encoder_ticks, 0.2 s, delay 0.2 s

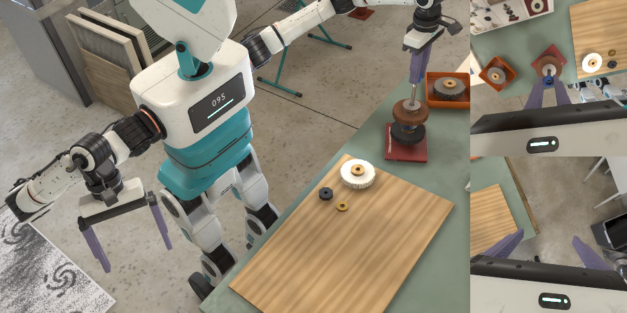R joints 145 81 -101 112 98 -115 54, 367 -443 340, 31 -14 -94, -42 -91 0, 128. L joints 128 59 -111 69 103 -108 8, 476 477 286, 0 0 -100, 0 -100 0, 25. Torso joints 382. Camera 982 -548 1166, -57 39 -72, 68 72 -15
3701,2968,894,3325,3162,736,2665,128,3502,2723,786,2832,3221,819,2142,25,382

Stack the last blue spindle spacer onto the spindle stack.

3701,2968,894,3325,3162,736,2665,128,3493,2734,787,2850,3218,830,2149,19,382
